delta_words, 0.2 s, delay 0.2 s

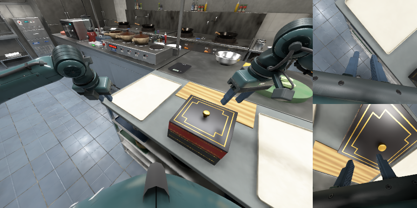R 272 254 303, -5 97 23, -98 0 -19, 52. L -215 295 364, 1 91 42, 100 -1 0, 27. Base. Head 0 42. Camera 1310, 0 67 74, 100 0 0

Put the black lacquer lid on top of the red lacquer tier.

done
